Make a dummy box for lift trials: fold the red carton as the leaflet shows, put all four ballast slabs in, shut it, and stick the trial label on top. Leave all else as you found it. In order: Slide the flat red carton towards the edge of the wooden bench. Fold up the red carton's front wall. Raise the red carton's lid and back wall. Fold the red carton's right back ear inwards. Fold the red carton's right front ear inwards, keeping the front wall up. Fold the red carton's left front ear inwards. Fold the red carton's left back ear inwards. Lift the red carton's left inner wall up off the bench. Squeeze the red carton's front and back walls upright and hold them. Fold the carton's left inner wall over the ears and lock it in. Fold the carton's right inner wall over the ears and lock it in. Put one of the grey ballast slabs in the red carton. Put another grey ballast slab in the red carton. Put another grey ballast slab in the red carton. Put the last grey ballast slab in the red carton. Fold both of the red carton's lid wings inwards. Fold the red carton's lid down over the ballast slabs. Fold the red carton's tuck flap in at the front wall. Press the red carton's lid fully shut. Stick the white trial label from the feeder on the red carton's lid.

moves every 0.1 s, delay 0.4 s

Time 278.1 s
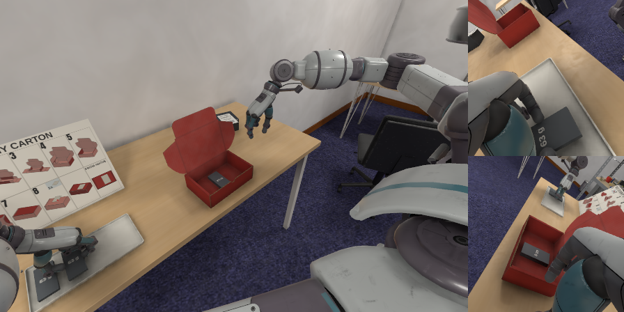C538 R523621442500600500417500444031t522523653i522593655m509554593e655564458 L380661328497600497425496434024t524474634i525412635m509446582e441579248

L510451507
L521460516
L532470525500499499500e502488490
L541482532e501492493
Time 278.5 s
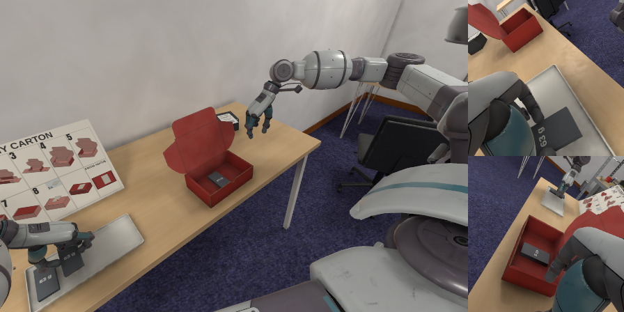C538 R523621442500600500417500444031t522523653i522593655m509554593e655564458 L380652328497600497425496434025t524474634i525412635m509445580e441577246

L545489534501499498500e501497495
L548495536e501500497
L547496536e500498500
L547496537502499499500
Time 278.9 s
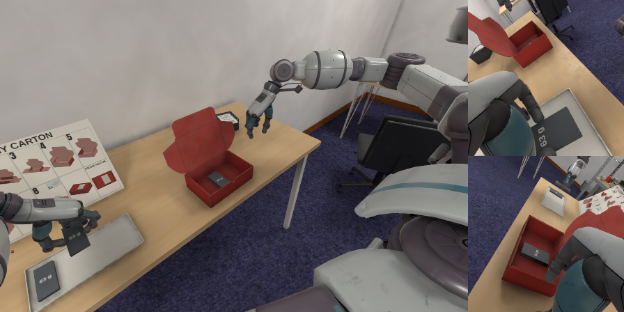C538 R523621442500600500417500444031t522523653i522593655m509554593e655564458 L388638334497600497426496433025t524474634i525412635m509445580e441572241

L547496537
L548496537
L548497537501499498500
L548497536e496501515
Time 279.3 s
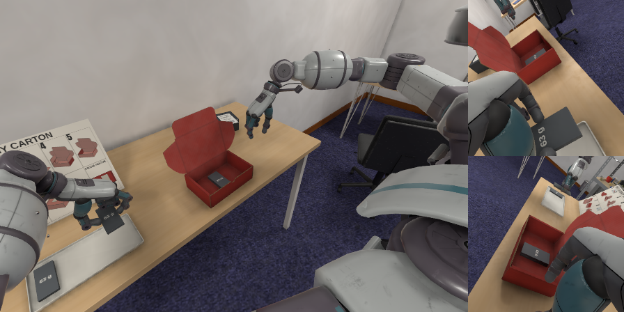C538 R523621442500600500417500444031t522523653i522593655m509554593e655564458 L409634349498600497426496432025t524474634i525412635m509445580e442571240

L547496536e496499516
L547495536502499499500e495499520
L547497537e495501522
L546497538
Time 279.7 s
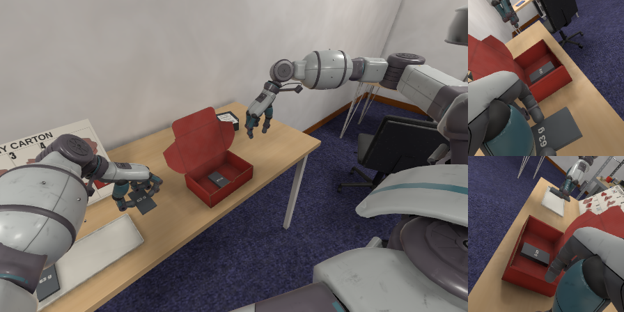C538 R523621442500600500417500444031t522523653i522593655m509554593e655564458 L429633364499600498428498431025t524474634i525412635m509445580e441572244

L545497539501500499500
L544499540
L543500542e496502538
L543500542e497500540
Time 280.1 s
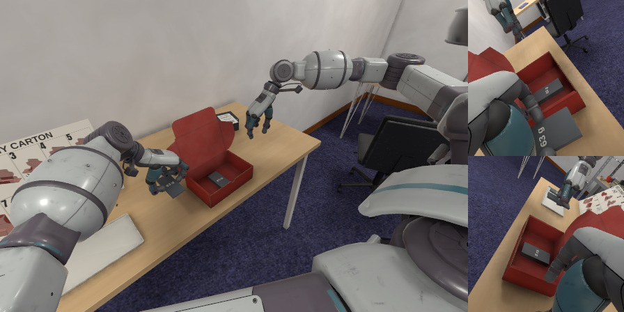C538 R523621442501600500417500444031t522523653i522593655m509554593e655564458 L446631376500600499428499430025t524474634i525412635m509445580e439572252

L542500542e498499541
L539507539
L534516536
L524531525
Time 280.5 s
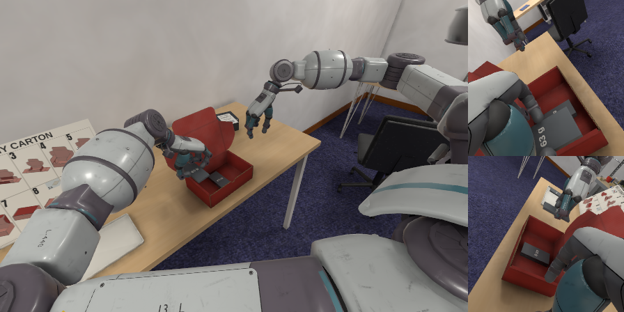C538 R523621442500600500417500444031t522523653i522593655m509554593e655564458 L466631395501600499428500430025t524474634i525412635m509445580e437574266

L512542513e503517512
L503548504e503519504
L499547500e503519500
L499537499e503517500
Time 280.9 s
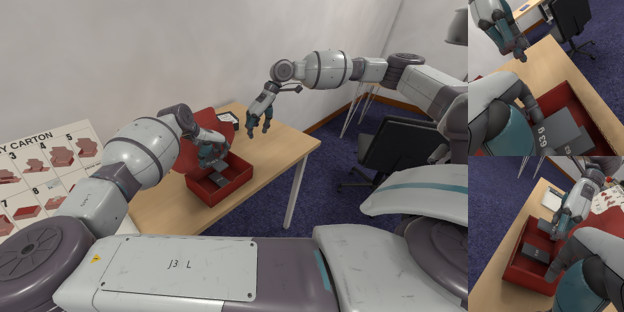C538 R523621442500600500417500444031t522523653i522593655m509554593e655564458 L480634408500600499428499430025t524474634i525412635m509445580e437575283

L500521500e502510500
L500511500e501505500
L500509500e500503499
L499506500
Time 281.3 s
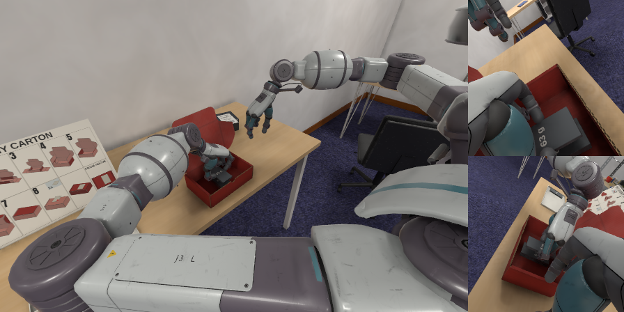C538 R523621442500600500417500444031t522523653i522593655m509554593e655564458 L484654412501600499428500430025t524474634i525412635m509445580e439583288

hold
L500502499
hold
Lt500494498i501506498m500499499
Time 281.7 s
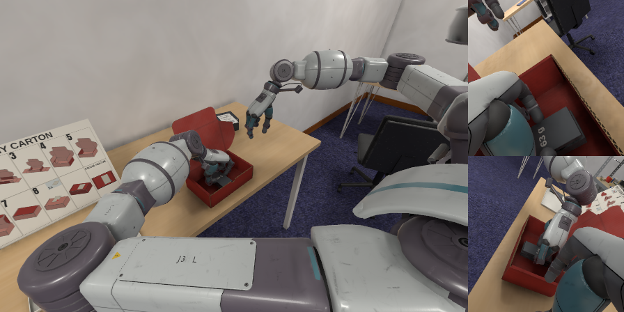C538 R523621442500600500417500444031t522523653i522593655m509554593e655564458 L484659412501600499428500430025t524474634i525412635m509445580e439586288

Lt500498499i500503499
Lt500501500i500501500m500501500
Li500499500m500501501
Lt500502500
Lt500502500i500499500
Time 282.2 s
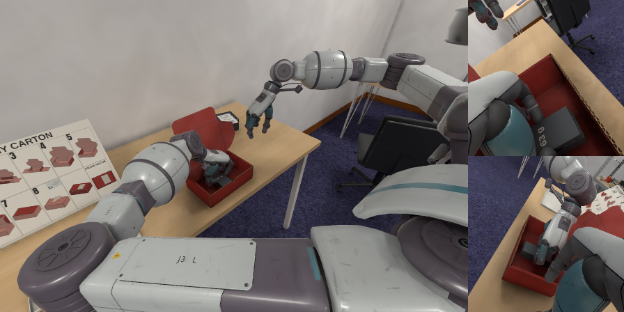C538 R523621442500600500417500444031t522523653i522593655m509554593e655564458 L484659412500600499428500430025t524474634i525412635m509445579e439586288

Lt500503501i500498500
Lt499504504i499495503m500500503
Li499495503m500501507
Lt500501502i499497502m500500507
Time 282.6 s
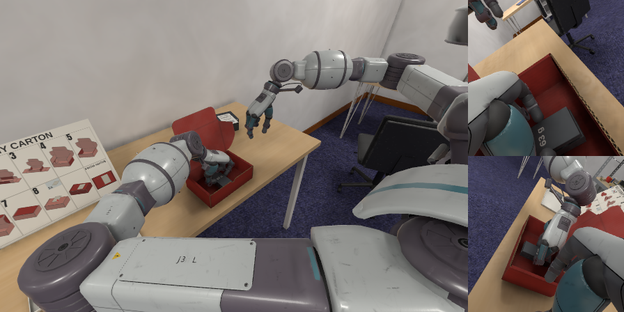C538 R523621442500600500417500444031t522523653i522593655m509554593e655564458 L484659412500600499428500430027t524475633i525410636m509445580e439586288

Lm500500508
Li500501500m500500506
Lm500500505
hold
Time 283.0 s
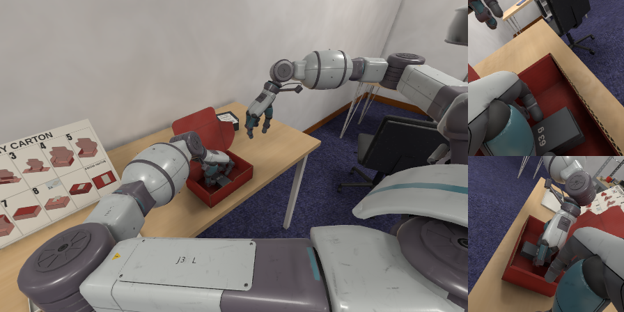C538 R523621442500600500417500444031t522523653i522593655m509554593e655564458 L484659412501600499428500430033t523479637i524405638m509446584e439586288

hold
L500477500t499501502i499498502
L500455500e496479495
L498440499t499501502e496474496
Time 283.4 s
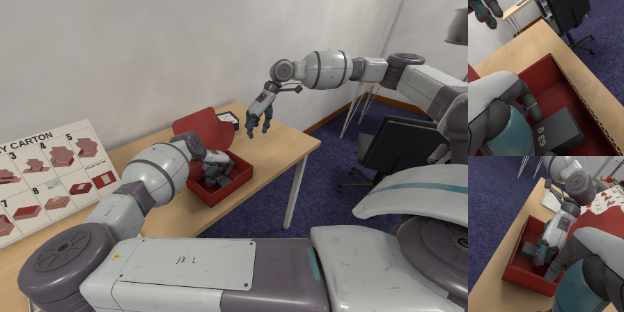C538 R523621442500600500417500444031t522523653i522593655m509554593e655564458 L484659412501600499428500430032t524478637i524405638m509446591e439586288

L496444494i500500501e496476492
L484455484e496481479
L472470472e497487468
L463484464e499494461
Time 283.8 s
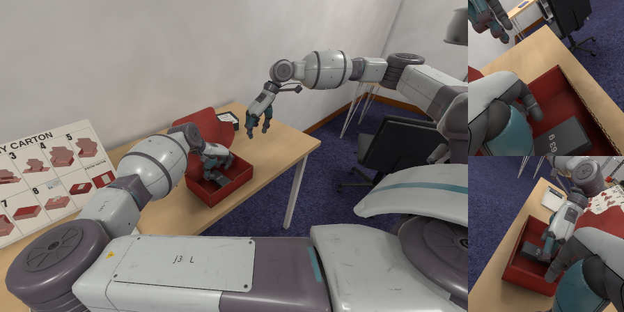C538 R523621442500600500417500444031t522523653i522593655m509554593e655564458 L484648412500600500428500430034t523479638i523404640m509446592e439582287

L460495459e500496458
L459500458e502499457
L458501459e503497460
L458501461e504496464
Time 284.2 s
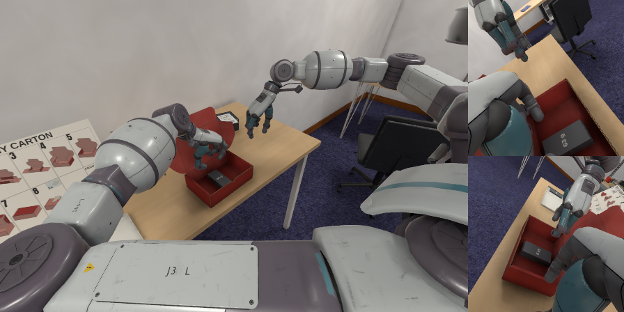C538 R523621442500600500417500444031t522523653i522593655m509554593e655564458 L476631404500600500428500430034t523479639i523404641m509446592e437574280

L458504461e505498466
L457505463e505499471
L455507464e505498475
L455508464
